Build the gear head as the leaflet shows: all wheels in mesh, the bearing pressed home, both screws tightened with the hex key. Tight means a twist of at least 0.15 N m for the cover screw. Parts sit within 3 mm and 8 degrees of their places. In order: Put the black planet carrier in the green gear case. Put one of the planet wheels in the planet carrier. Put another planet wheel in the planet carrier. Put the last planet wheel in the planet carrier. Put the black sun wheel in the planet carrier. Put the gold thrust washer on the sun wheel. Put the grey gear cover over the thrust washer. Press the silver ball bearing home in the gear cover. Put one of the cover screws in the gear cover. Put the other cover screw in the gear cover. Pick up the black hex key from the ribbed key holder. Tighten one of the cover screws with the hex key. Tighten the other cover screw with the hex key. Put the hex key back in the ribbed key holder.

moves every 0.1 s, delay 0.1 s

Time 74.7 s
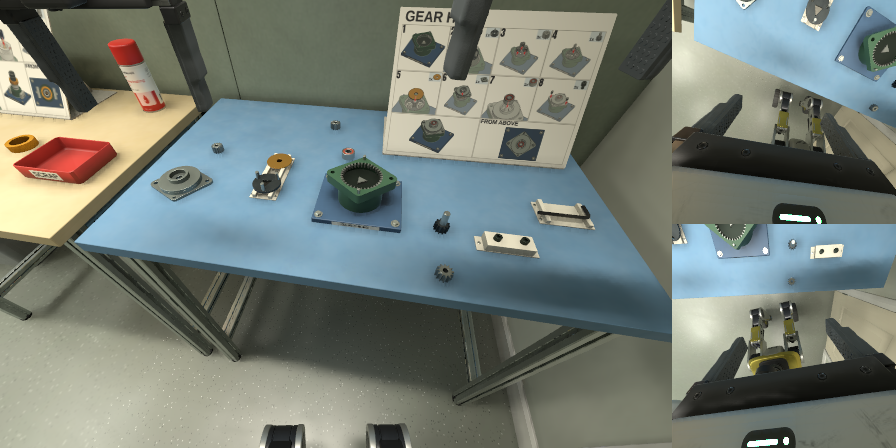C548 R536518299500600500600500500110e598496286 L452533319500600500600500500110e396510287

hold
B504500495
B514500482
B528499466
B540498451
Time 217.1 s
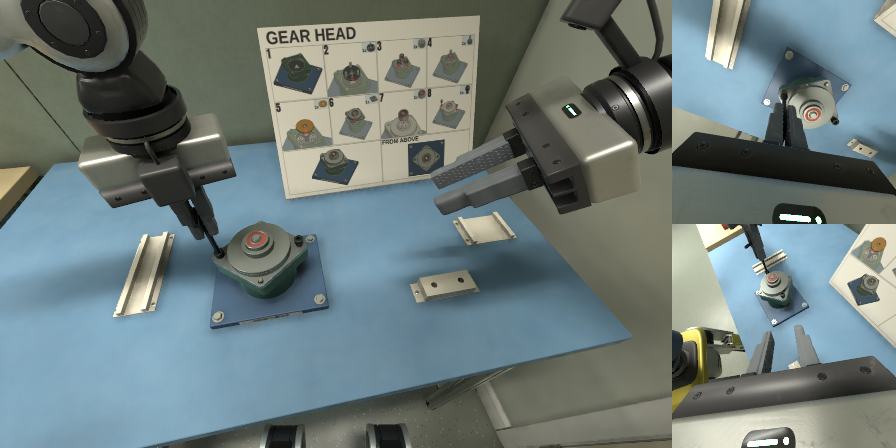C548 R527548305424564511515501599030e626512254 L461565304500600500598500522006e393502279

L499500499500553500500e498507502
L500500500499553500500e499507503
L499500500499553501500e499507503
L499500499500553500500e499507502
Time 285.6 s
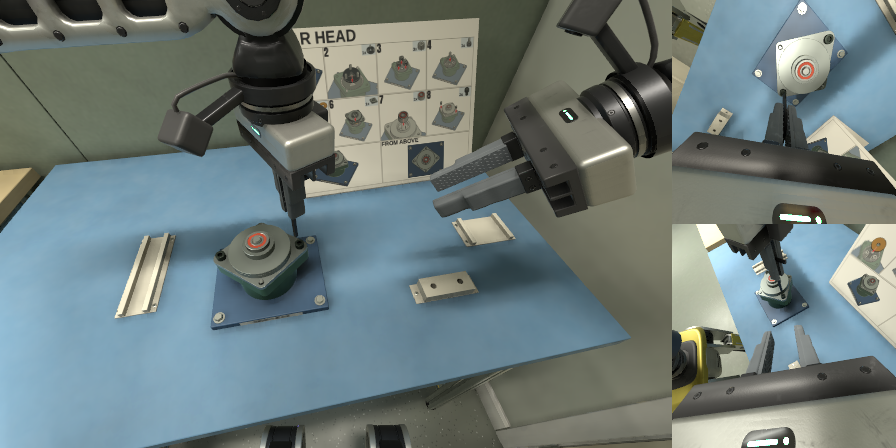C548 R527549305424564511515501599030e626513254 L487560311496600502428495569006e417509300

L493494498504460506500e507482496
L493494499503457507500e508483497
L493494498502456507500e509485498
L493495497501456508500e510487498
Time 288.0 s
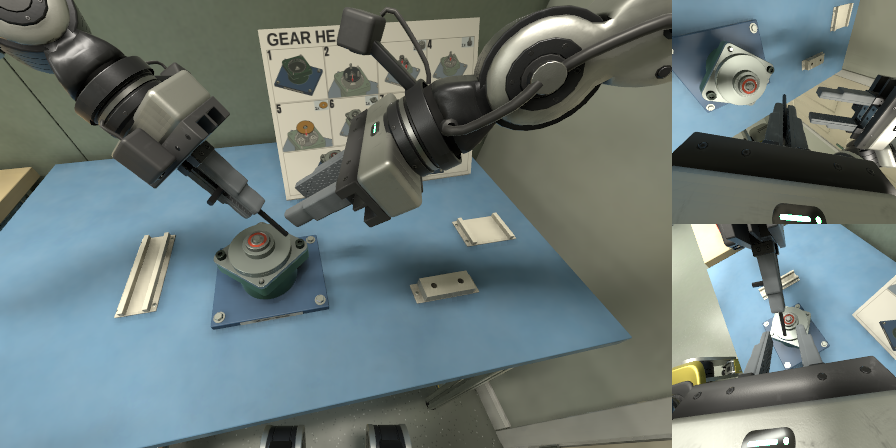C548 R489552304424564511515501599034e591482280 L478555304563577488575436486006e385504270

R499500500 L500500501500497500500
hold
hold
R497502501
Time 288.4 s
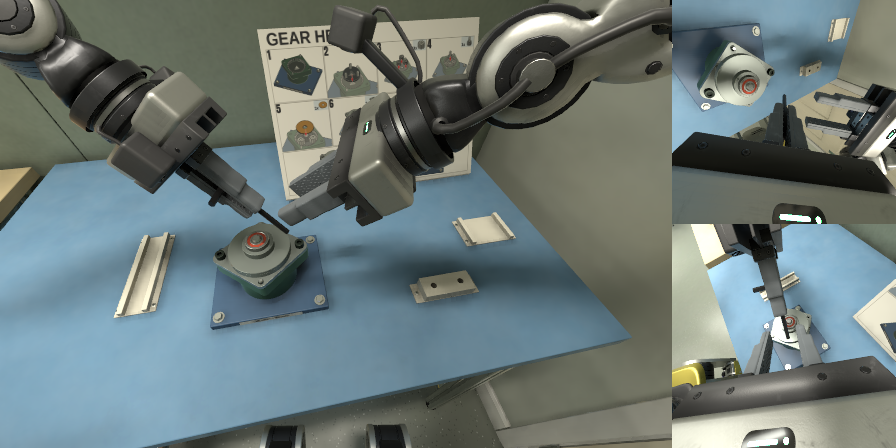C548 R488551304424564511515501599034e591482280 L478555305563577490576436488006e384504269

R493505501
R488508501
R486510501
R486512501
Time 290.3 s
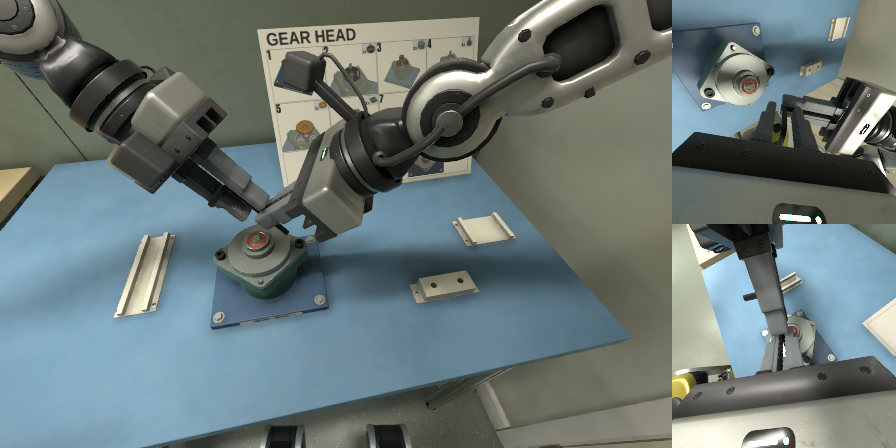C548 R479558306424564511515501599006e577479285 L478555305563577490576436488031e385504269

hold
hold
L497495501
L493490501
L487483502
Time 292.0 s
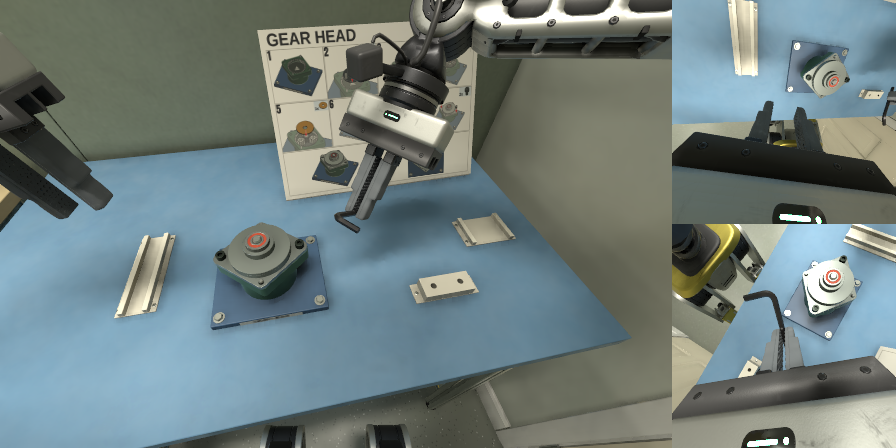C548 R512563310475585453409497542006e589509298 L434548296514599500598486511031e375510249

R538510510510459495500 L467502490499494514500
R539512511511459496500 L475502493500496511500
R538513512511459499500e502498498 L485501497500497507500
R537514514511459501500 L493501499
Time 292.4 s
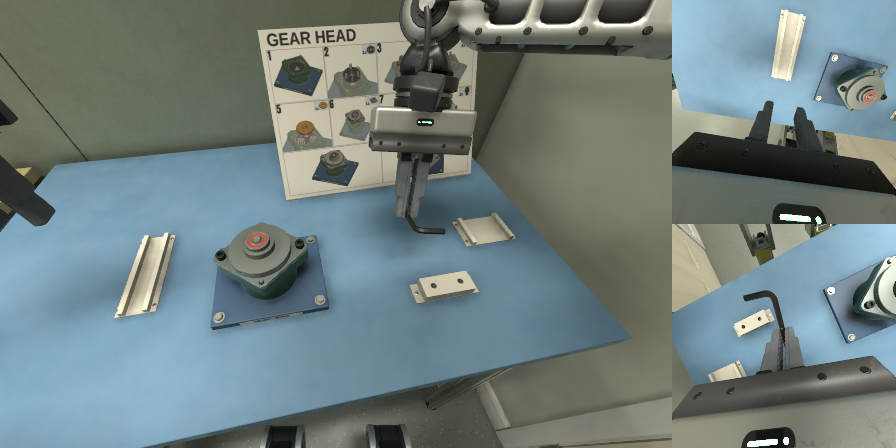C548 R528568314503591460401498489006e588510299 L425548294501600501599499517031e373513247

R537514515511458503500
R536514515510458505500 L500500500500500501500
R536514514509459505500
R535515514508459507500
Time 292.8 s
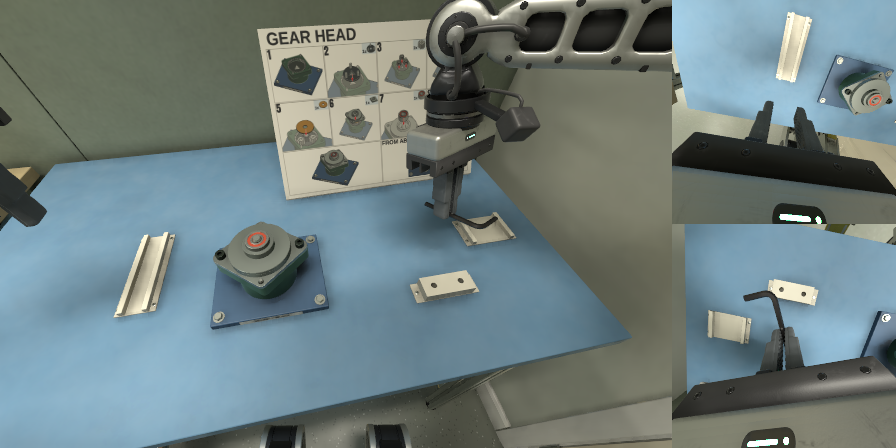C548 R546575321516597484433499426006e597512294 L424548294500600500598500517031e373513247

R534516514506459508500e530510479
R533516513504459509500e530514477
R531515511503460510500
R528515509503463509500
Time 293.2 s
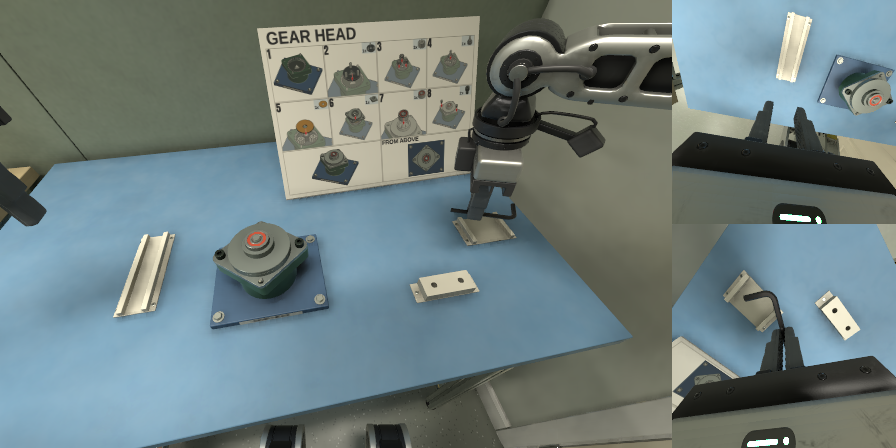C548 R559581326508600496481498402006e611519284 L424548294500600500598500517031e373513247

R523516507502468508500
R515518504501478505500
R508520503501488503500
R503518501
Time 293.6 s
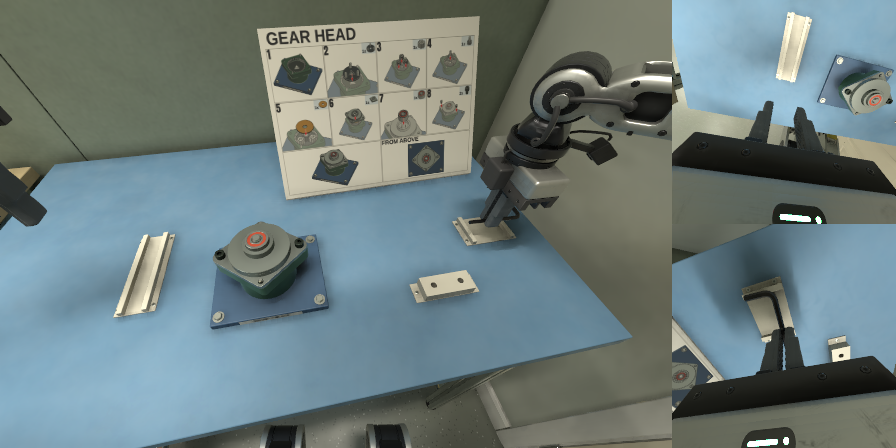C548 R567589328500600500516500401006e616524278 L424548294500600500598500517031e373513247

R501514500500498500500
R500509500500499500500
R499505500
hold
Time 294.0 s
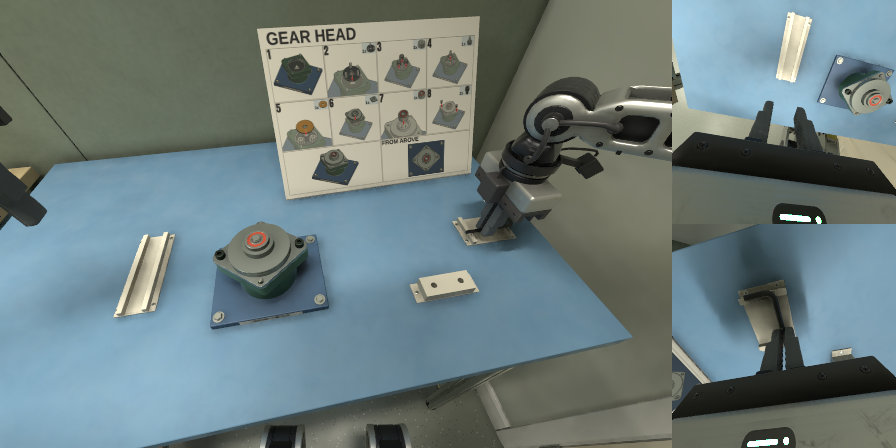C548 R567594328500600500518500402006e616526278 L424548294500600500598500517031e373513247

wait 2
R500500500
R500501500
R500503500
R500504500
R500504500
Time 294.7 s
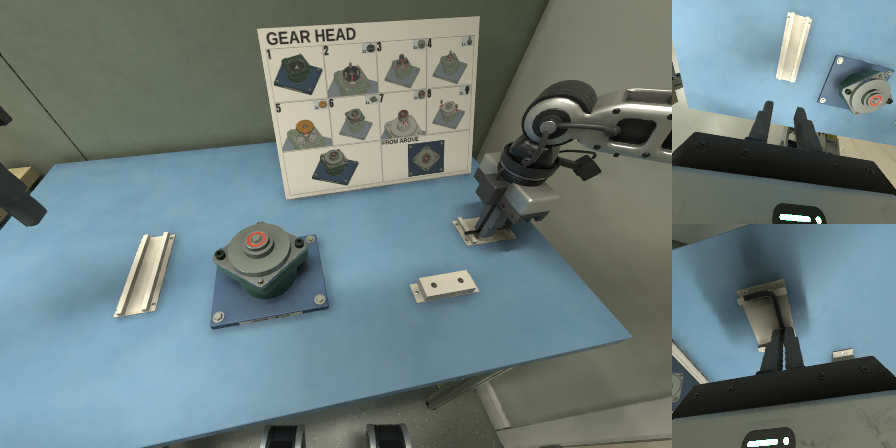C548 R567595328500600500518500402006e616526278 L424548294500600500598500517031e373513247

R500503500
R500502499
hold
hold
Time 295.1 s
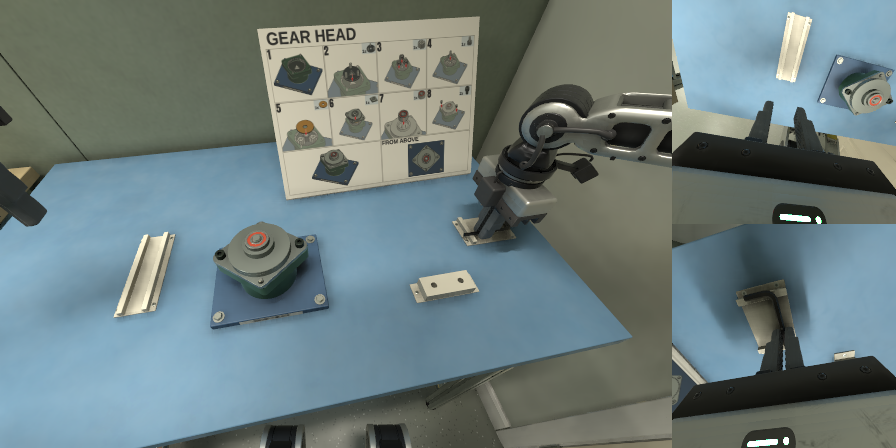C548 R567595328500600501518501402006e616526278 L424548294500600500598500517031e374512247

R500500500500500500500
hold
hold
hold
R500500500500500500518
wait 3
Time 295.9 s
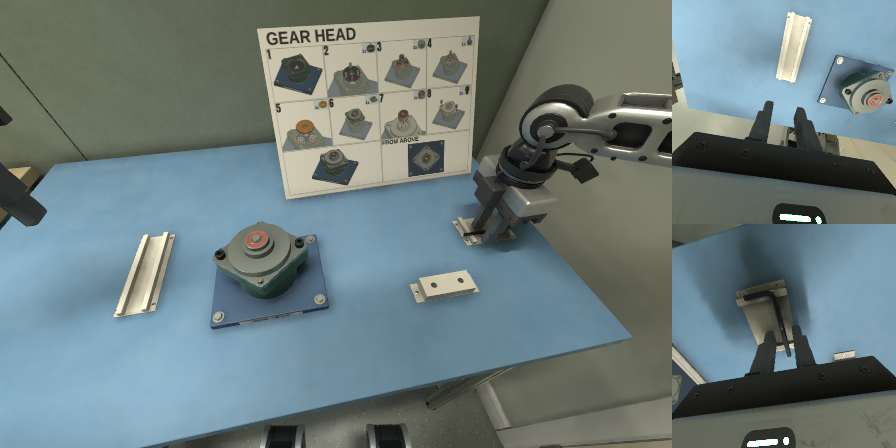C548 R567595328500600501518501402024e616526278 L424548294500600500598500517031e373513247

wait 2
R500497500
R500492500
R500484500
R500476499
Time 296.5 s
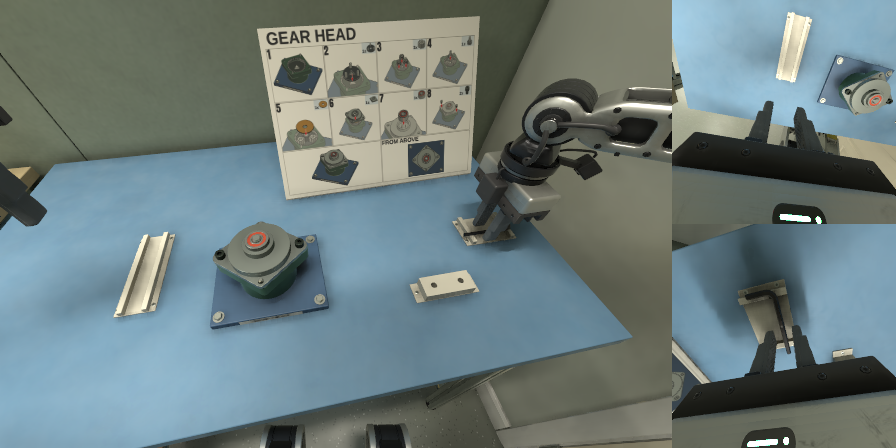C548 R567590328500600501518501402024e616525278 L424548294500600500598500517031e373513247

R500470494
R500467490
R501465487
R501465486
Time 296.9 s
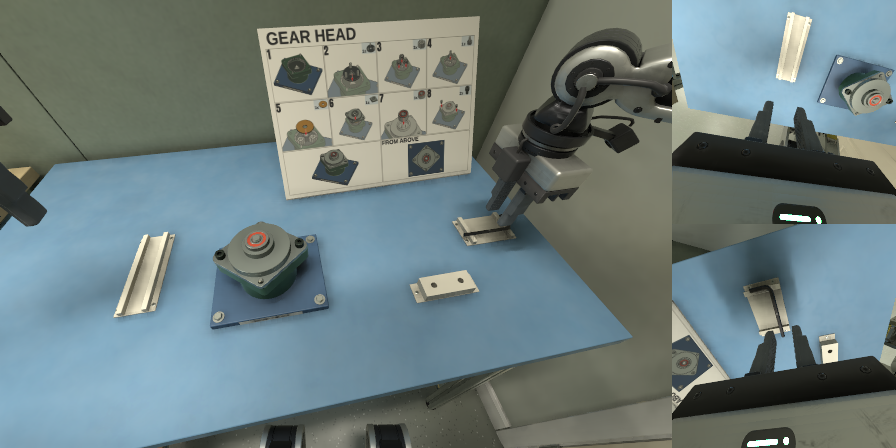C548 R567575324500600501518501402024e618521274 L424548294500600500598500517031e373513247

R500473488
R499483492
R500492497 L500500500
hold
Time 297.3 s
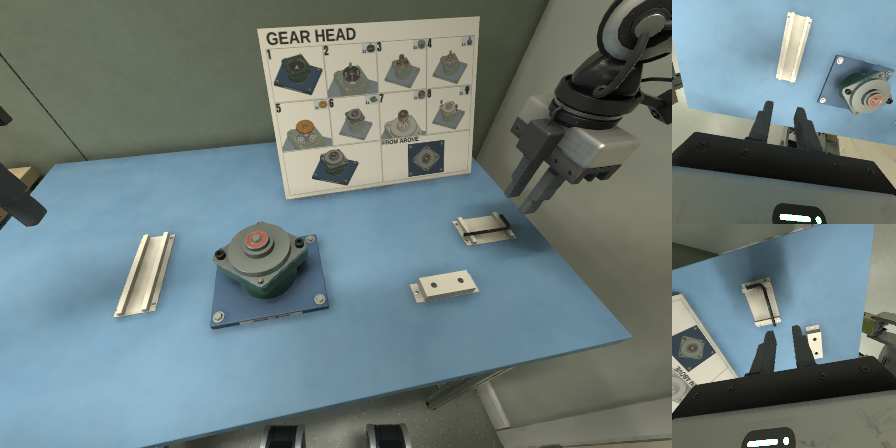C548 R567568321500600501518501402024e620519272 L424548294500600500598500517031e374513247

hold
hold
hold
hold
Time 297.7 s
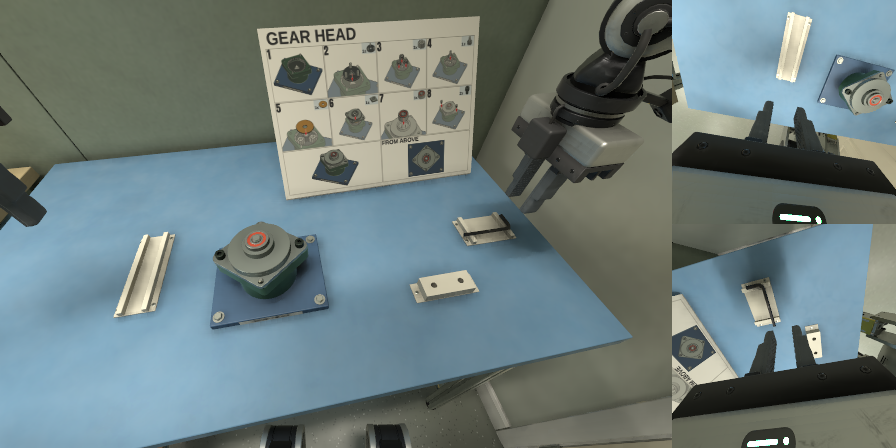C548 R567568321500600501518501402024e619519272 L424548294500600500598500517031e373513247

hold
hold
hold
hold
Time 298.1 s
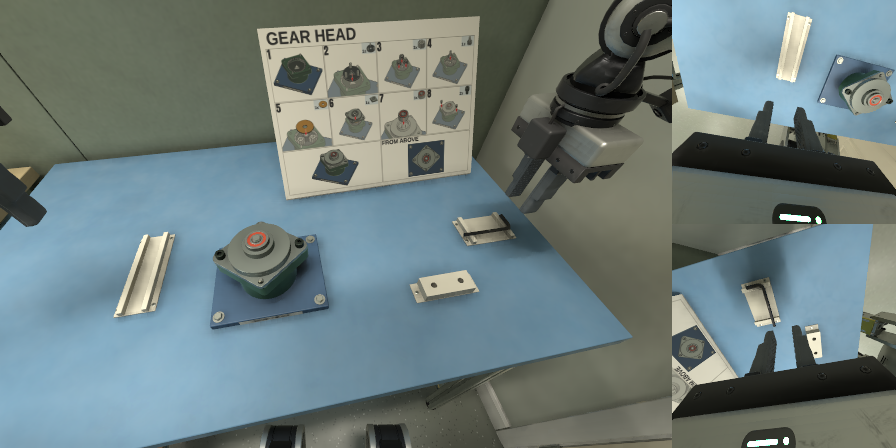C548 R567568321500600501518501402024e619519272 L424548294500600500598500517031e373513247

done
